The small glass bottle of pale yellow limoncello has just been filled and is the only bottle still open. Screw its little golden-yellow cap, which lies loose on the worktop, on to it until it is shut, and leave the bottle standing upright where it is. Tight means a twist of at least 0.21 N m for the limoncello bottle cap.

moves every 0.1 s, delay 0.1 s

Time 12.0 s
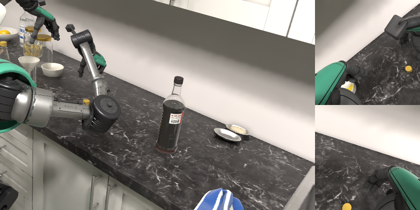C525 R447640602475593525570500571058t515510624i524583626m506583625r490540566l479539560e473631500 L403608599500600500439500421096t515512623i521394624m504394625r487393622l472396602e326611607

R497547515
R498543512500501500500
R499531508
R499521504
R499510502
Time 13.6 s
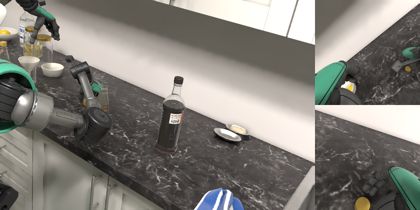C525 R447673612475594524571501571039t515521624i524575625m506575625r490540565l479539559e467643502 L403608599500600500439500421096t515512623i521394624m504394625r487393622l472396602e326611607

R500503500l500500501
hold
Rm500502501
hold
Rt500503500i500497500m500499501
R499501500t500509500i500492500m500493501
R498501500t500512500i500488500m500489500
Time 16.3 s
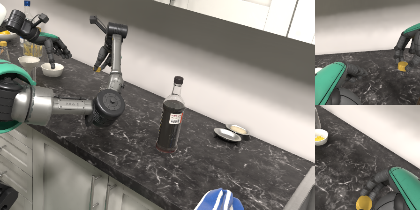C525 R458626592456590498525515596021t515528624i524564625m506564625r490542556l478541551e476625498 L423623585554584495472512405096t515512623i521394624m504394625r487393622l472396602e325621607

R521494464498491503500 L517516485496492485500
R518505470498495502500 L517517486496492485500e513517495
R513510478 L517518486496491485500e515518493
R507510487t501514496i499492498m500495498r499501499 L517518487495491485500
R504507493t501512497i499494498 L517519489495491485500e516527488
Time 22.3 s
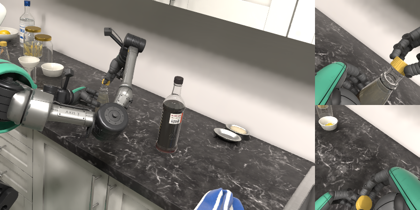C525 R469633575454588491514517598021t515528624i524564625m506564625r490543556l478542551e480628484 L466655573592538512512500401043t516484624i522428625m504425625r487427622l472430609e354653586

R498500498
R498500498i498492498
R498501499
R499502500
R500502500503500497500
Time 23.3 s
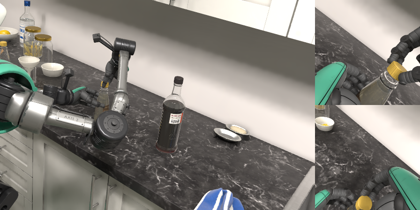C525 R468635574470595504515501599021t515527624i523563625m506563624r490543556l478542551e481632477 L466655574592538512513500401043t516484624i522427626m504425626r487427622l472430609e354653586

R500501500501500499500t501517495i499492497
R500501501t501518495m500494498
hold
R500501500500503500500t502527491i498487496m499490496r500500501 Lt499473494i499514497m500510498r501504499
R500501500500508500500t503534486i497483494m499487494 Lt500465490i499518495m501512497r501505499
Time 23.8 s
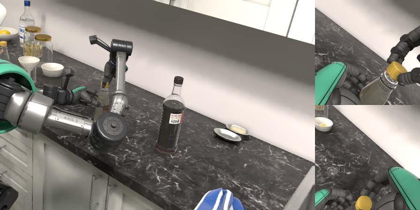C525 R468635574472596506516498599021t515527624i524563625m507563625r490543556l478542551e481632474 L466655574592538512513500401043t516484624i522427626m504425626r487427622l472430609e354653586

R500501500500516500500t503534486m499486494 Lt500464490
R500501499500526500500t504534486i497482494r500501499 Lt500463489i499520494m500514496l500502500
R499501499500532500500m499485494 Lt500464489r501506498
R499501499500533500500 Lm500514496
R499501499500534500500
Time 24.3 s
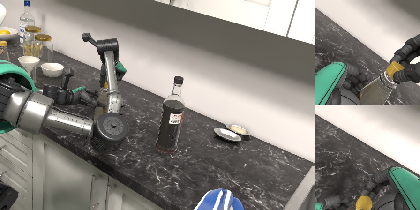C525 R468635574477596517554498584020t514528624i523563626m507563625r490543556l478542551e482631472 L466655573592538512512500401042t516483625i521428625m504425626r488427621l472432609e354653586

R499501500500534500500 Lr500505499
R499501500499534500500
R498501500499534501500e498490525
R498501501500529500500t504533487i498483494m499486494e500481520
R499501501500521500500e500481515
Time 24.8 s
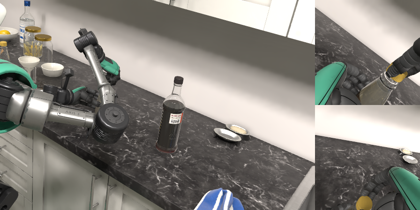C525 R467635574491596527593498538020t513528624i523563626m506563625r490543556l478542551e481628481 L465655574592538512512500401041t516483625i521428625m504425626r488427621l472432609e354653586

R500501500499513500500
Rt506532487i498484494
hold
hold
Rt503516495i498492497m500493497e501494498
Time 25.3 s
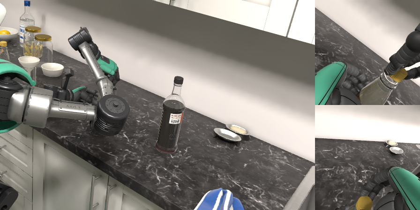C525 R467635574495596528597498523020t513528624i524562625m506563625r490543556l478542551e481623485 L466655574592538512512500401041t516483625i521428625m504425626r488427621l472432609e354653586

R500500500t499500500i499500500m500499500
Rt500499500i500501500m500501500
R500500501500499500500t500499500i500502500m500502500 L500500500
R500500501502494501500t500499500i500502500m500503500e503494490
R501500500503487502500t500499500i500503500m500503500
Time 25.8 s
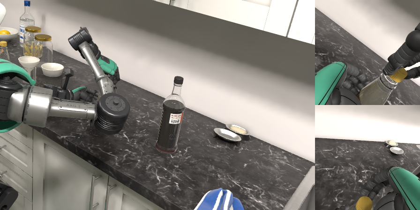C525 R467635574495596528597498525025t513525624i524564625m506565625r490543556l478542551e481622485 L465655573592538512512500401041t516483625i521428625m504425626r488428621l472432609e354653586

R502500499504477503500t501493500i500509500m500508500r500498504l500500502
R503500500505469504500t502491500i500510500m500508500r500499503l500499503
R503500500504472503500t502494500r500498507l501498506
R502499500503480502500t501499500m500503500r500500504
R500499501501490501500r500500503l500500503
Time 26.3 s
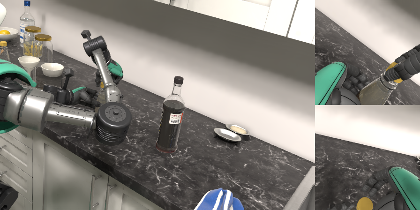C525 R468635574478593528578500563043t514517624i524575626m506574625r490541562l478540556e483622470 L465655573592538512512500401041t515483625i521428625m504425626r488428621l472432609e354653586

Rr500500502l500500502
Rr500500502
hold
Rt500503500i500497500m500498500r500499502l501500501
R500501498t500509500i500491500m500492500
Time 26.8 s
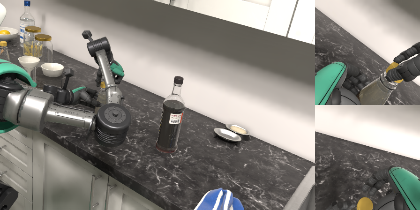C525 R468635574476593527574500567042t515518624i524575626m506575625r490541565l478539559e484622468 L465655573592538512512500401041t515483625i521428625m504425626r488428621l472432609e354653586

R499502497t500512500i500487500m500489500
R499502498t500511500i500488500m500489500 Lt500463488i499519495m501514496
Rt500501500i499494500m500495500
Rt501506498i499496498m500498499
Rt502520493i498491496m500493496r500500498l500500498
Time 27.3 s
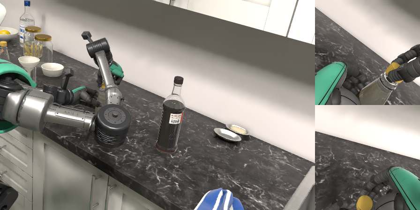C525 R467635573476593527574500567023t515526625i524563626m506565626r490540566l479539559e483622467 L465655573592538512512500401041t515483625i521428625m504425626r488428621l472432609e354653586

R500500500500505500500t504532487i498485494m499487494r500500497
R499500499500513500500t504534486i497483494m499485494r500500497l501500497
R499500499500523500500i497482493r500500497
R498500500500532500500m500485493r500500497l501501498
R497500500500536500500r500500497l500500498
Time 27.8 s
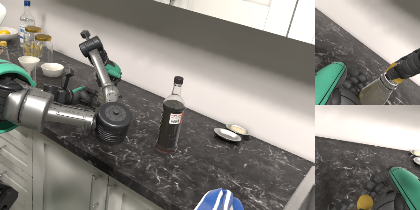C525 R467636573483593532589500546019t515529624i525563625m505564625r490540562l479540556e483622470 L466655573592538512512500401041t515483625i521428625m504425626r488428621l472432609e354653586

R497500500499536500500r500500497l500500498e496486537
R498500500499536500500e495475536
R497500501499536500500i496483494r500501497l500501498e493463534
R497500501499536500500e489446530
R498501501499537500500e483437528
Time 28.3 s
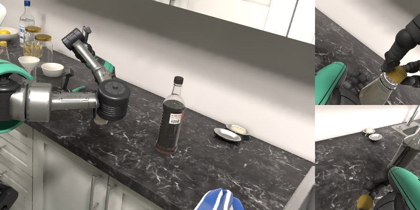C525 R467636573506593536598501481019t515529624i525563625m506565624r490541558l479540553e481612488 L465655573592538512513500401041t515483625i521428625m504425626r488428621l472432609e354653586

R498501500500537500500i496482493r500501499l500501499e476442528 Le501501499
R499500501500537500500e472452528
R499500501499537500500e470463528
R499500501499535500500m500485494r499501499l500500499e470473527
R499500501500527500500e476482520
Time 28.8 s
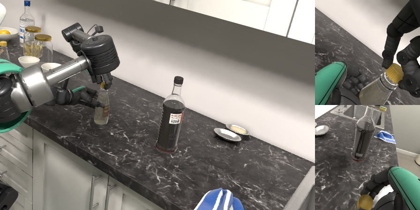C525 R467636573528593523564500423020t515529624i523563625m506564624r490542557l478542551e468585503 L465655573592538512512500401041t515483624i521428625m504425626r488428621l472432609e354653586

R500500501500517500500
R500500500500508500500e494498506
hold
hold
Rt503525491i499486495m500488495e498497500
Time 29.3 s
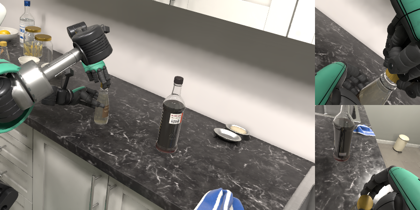C525 R467636573533593516545500411020t515529624i523563625m506565624r490542556l478542551e461580510 L465655573592538512512500401041t515483624i521428625m504425626r488428621l472432609e354653586

R500499500t501509498i500495499m500496499
Rt500499500i499501500m500501500
Rt500499500i499502500
R501499499500494500500t500499500i499502500m500502500
R501499499500485500500t500499500i500502500m500502500e504492488
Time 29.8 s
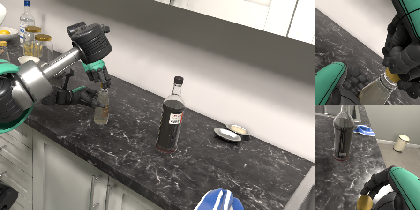C525 R467636573532593517546500411024t515526624i523565626m506566625r490542556l478542551e460579509 L465655573592538512512500401041t515483624i521428625m504425626r488428621l472432609e354653586

R501499499500473500500t500495500i500506500m500506500r500499501l500499501
R501500498500463501500t500490500i500509500m500509501r501497503
R502500498500458501500t500493500m500507501r500499506l501498505
R503499498500458500500m500503500r500499505l501499504
R502499499500458500500
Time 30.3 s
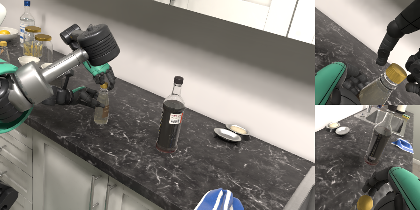C525 R467636573517593532588500453042t515518624i523575626m506575626r490540560l478540554e467575496 L465655573592538512512500401041t515483624i521428625m504425626r488428621l472432609e354653586

R502500499500458500500r500500502l500500502e519508452
R503500499501458500500r500500502
R503500500501458500500i501500500r500500502l500500502
R503500500500458500500r500500502
R503500501500459500500r500500502l501500502e508520463
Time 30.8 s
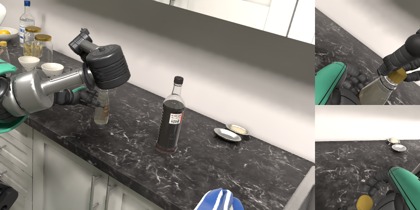C525 R467636573489593534595500530042t515518624i524575626m506575625r490540564l478539557e477582471 L465655573592538512512500401041t515483624i521428625m504425626r488428621l472432609e354653586

R502500501501468501500
R502499501501479501500
R502500501500489500500l500500501
R501500500
hold
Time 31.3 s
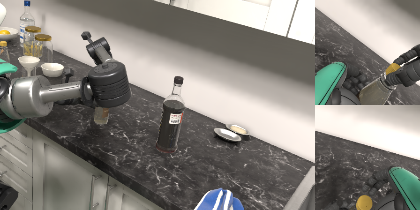C525 R467635573476593527574500567042t515518624i524575626m506575625r490540566l479539559e480589460 L465655573592538512512500401041t515483624i521428625m504425626r488428621l472432609e354653586

hold
Rt500503500i500496500m500498500
R500501501500500501500t500509500i500490500m500492500
Rt500512500i500487500m500488500 Lt502463488r501504499
Rt500511500m500488500
Rt500509500i499493499m500495500
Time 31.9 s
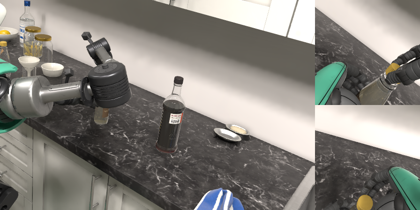C525 R467636573475593527574500567026t515525624i524566626m506568625r490540566l478539560e480589460 L465655573592538512512500401041t515483624i521428625m504425626r488427621l472432609e354653586

R500500500500501500500t501506498m500498498
R500500500500506500500t502519493i498490496m499492495r500501498l501500498
R499500500500513500500t504530487i497484494m499486493r500500497
R499500499500523500500t504532487i497483494m499485494r500500497l501500497
R498500499500531500500t505532487i497483494m500485494r500500497
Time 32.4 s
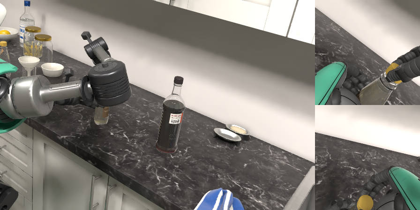C525 R467636573478593529580500560020t514529624i524562625m506564624r490540564l479539558e480588461 L465655573592538512512500401041t515483624i521428625m505425626r488427621l472432609e354653586

R498500499500536499500i497482493r500500497l501500498e491478532
R498500500499537500500r500500497l500500498
R498499500499537500500r500500497l500500498
R498499500499536500500
R498500500500536500500r500501497l500501498
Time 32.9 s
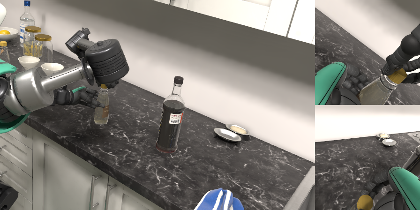C525 R467636573499593536600500501020t514529624i524562626m506564625r490540560l479539554e475579478 L465655573592538512512500401041t515483624i521428625m505425626r488427621l472432609e354653586

R497500501500537500500e482491541
R497499502499537500500
R498500502499536500500t505531488i497483494r500501499l500501498e478494537
R498500501500536500500e475493533
R498499501500535500500e473492530
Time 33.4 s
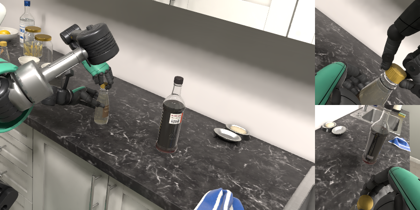C525 R467636573522593528578500437020t514529624i524562626m506564625r490541557l478541552e465575499 L465655574592538512512500401041t515483624i521428625m505425626r488427621l472432609e354653586

R499499501500527500500t504530488m499486494r499501499
R500499501500517500500
R500499500500508500500
hold
hold
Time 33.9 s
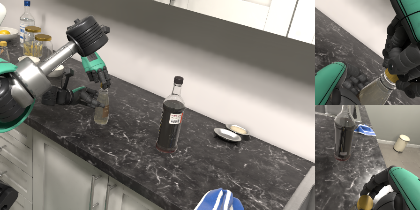C525 R467636574532593516545500411020t514529624i523563626m506564625r490542556l478541551e457574510 L465655574592538512512500401041t515483624i521428625m505425626r488427621l472432609e354653586

R500499500500500500500
hold
Rt502515495i499492497m500493497
Rt501500500i500500501m500499500
Rt500499500i500501500m500501500
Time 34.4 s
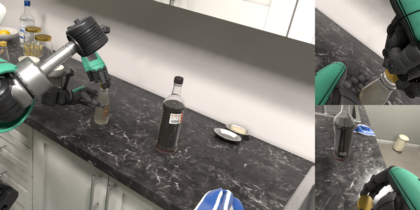C525 R467636574532593516545500411020t514528624i523563626m506564625r490542556l478541551e457574510 L465655574592538512512500401041t515483624i521428625m505425626r488427621l472432609e354653586

Rt500499500i500501500m500502500
R500499499500496500500t500499499i500502499 Li498519495m500515495r500503500
R500499499500490500500t500498500i499503500m500502500
R500499499500480500500t501492500i499510499m500508500r500500503l500500502
R501499498500468500500t501492500i500510499m500509500r500499503l500499503e511488472
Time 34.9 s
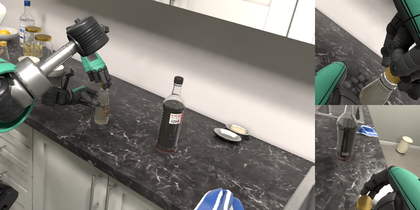C525 R467636573531593518551500414026t514525624i523566626m506567625r490542556l478541551e457573508 L466655574592538512512500401041t515483624i520428625m504425626r488427621l472432609e354653586

R502499498501460500500t501495500m500506500r500498507l501498506
R502499498500458500500i501502500l501499503
R502499498500458500500r500500504
R502499499500458500500r500500502l500500502
R502500499500458501500r500500502e520511451
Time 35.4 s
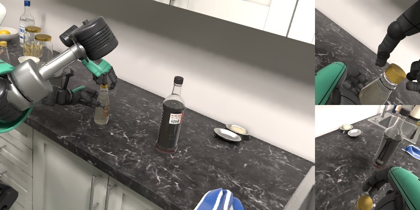C525 R467635573512593534595500467042t515518624i524575625m506575625r490540563l478540556e467570489 L466655574592538512512501401041t515483624i520428625m504425626r488427622l472432609e354653586

R503500499500458501500r500500502
R503500500501457500500l500500502
R503500501501457500500r500500501
R503501501501464500500l501500501e509520470
R502500501501474500500
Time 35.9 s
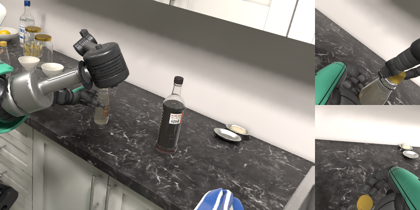C525 R467636573484593532589500545042t515518624i524575625m506575625r490540566l478540559e477581465 L465655573592538512512501401041t515483624i520428625m504425626r488427622l472432609e354653586

R501499501500484500500
hold
R501500500500499501500
hold
hold
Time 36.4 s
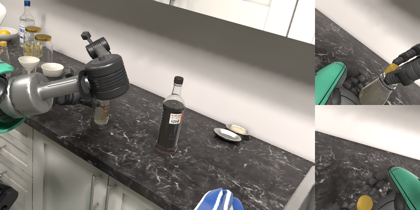C525 R467635573476593527574500567042t515518624i524575625m506575625r490540566l479540559e478584460 L465655573592538512512500401041t515483624i520428625m504425626r488427622l472432609e354653586

R501501500t500505500i500495500m501495500
Rt500511500i500489500m501489500
Rt500511500i500488500m500488500
Rt500510500i500489500m500489500
R500500500t500497500i500495500m499500500
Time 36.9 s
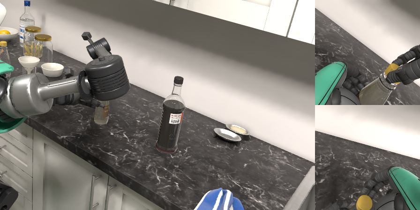C525 R467636573475593527574500567024t515526624i524566625m507566625r490540566l479540559e478584460 L466655573592538512512500401041t515483624i520428625m504425626r488427622l472432609e354653586

R500500500500501500500t501511497i499495498m500495497r500500499l500500499
R500501500500506500500t503525491i498490496m499489494r500500497l500500497
R499500499500513500500t503530489i497488495m499487494
R498500499500524500500i497487495r500500497l501500498
R498500500499533500500t503529489i497485495m500486494r500500497l501501498
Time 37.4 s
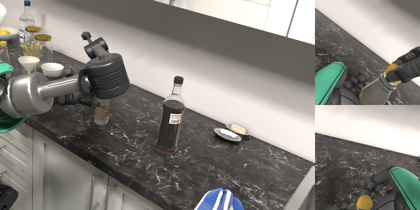C525 R467636573478593529580500560020t515528624i524563625m506564624r490540564l479540557e478583461 L466655573592538512512500401041t515483624i520428625m504425626r488427621l472432609e354653586

R498500500499537500500t504530489l501501498e488476534
R498500500500538500500t504533486i498483494m500484493r500500497l500500498
R498500500500538500500l500500498
R498500501499538500500r500501497l500500498
R498500501499538500500l500501498e479488544
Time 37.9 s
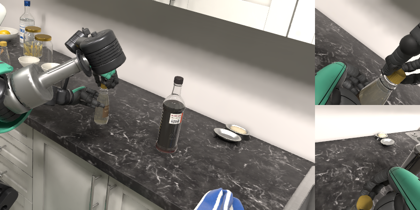C525 R467636573500593537600500498020t514529624i525562625m506564625r490540560l479540554e471573478 L466655573592538512512500401041t515483624i520428625m504425626r488427622l472432609e354653586

R498500501500539500500
R498500501500539500500r500501498l500501499
R499500501499538500500
R499500501499535500500t509532487i496485494r500501499
R499501502500531500500
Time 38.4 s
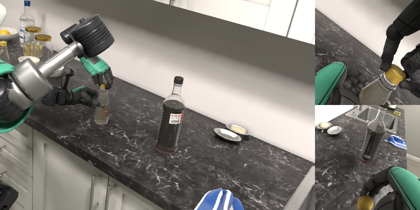C525 R467636573524593527574500433019t509529623i525562625m507565625r490542557l478542551e461571500 L466655573592537511512500401041t515483624i520428625m504425626r488427622l472432609e355653586

R499501501500523500500t514530488m499481492r499501499
R500501500500515500500
R500501500
R500501500500503500500t517530488 L500501501500499500500
hold
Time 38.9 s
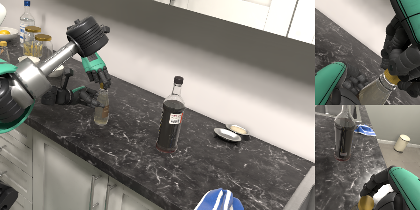C525 R467636573532593517546500411019t508530623i524562625m508566626r490543556l478542551e457574509 L465655573592537511512500401041t515483624i520428625m504425626r488427622l472432609e354653586

Rt516529489i497486495m497480491r500501500 Li500519495r500505499
Rt512522492i498489496m497485493
Rt503508498i499496499m499495498r500500499
R500500500t498500500i500501500m501500500r500499500
Rt499499500i500502500m501501500
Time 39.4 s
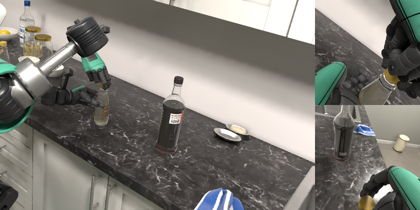C525 R467636573533593516545500411020t510529623i524561625m507567626r490543556l478542551e457574509 L465655573592537511511500401041t515483624i521428625m504425626r488427622l472432609e354653587

R500500500500499500500t500499500i500502500m501502500
R500500500500495500500t501499500i500502500m500502500
R500499499500490500500t501495500i500506500m500505500r500500501l500499501
R501499499500482500500t504490501i500512500m499508500r500498503l500498504e505491485
R501499499500475500500t504492500i499510500m498506499r500499506l500499503
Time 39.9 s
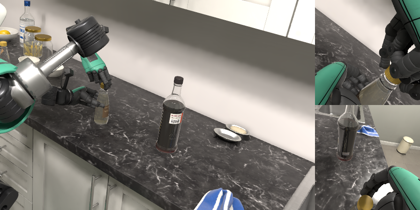C525 R467636573531593518552500414028t510525624i524566625m509570626r490542556l478541552e458574508 L465655573592537511512500401041t515483624i521428625m504425626r488428621l472432609e354653586

R501499498500478500500t504496500i499505500r500499504l501498503
R501500499500485500500l501499504
R500500500500492500500r500500502l501499504
Rt501500501m500499500r500500502l500501503
Rr500500502l500500502
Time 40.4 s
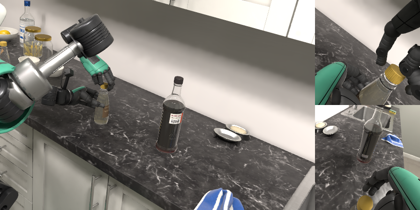C525 R467636573523593527576500435043t514518624i523575625m507576625r490540562l479539558e461571500 L465655573592537512512500401041t515483624i521428625m504425626r488428621l472432609e354653586

Rr500500502
Rt500503500i500497500m500498500r500500502
R500501500t500508500i500492500m500492500r500500502
Rt500512500i500488500m500488500
Rt500512500i500488500m500488500
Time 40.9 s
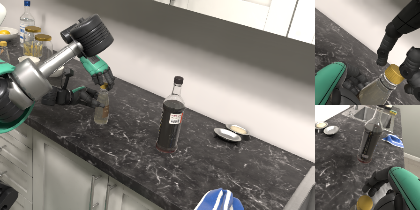C525 R467636573523593528576500435036t515521625i523572625m507572625r490540566l478539560e461571500 L465655573592537512512500401041t515483624i521428625m504425626r488428621l472432609e354653586

Rt500503499i500498499m500498499
Rt501515495i499495498m499495497r500500498l501501498
Rt503528489i498489496m499489494r500500497
R500500500500504500500t504533486i498485495m499485493r500500497l501501497
R500499500500508500500r500500497
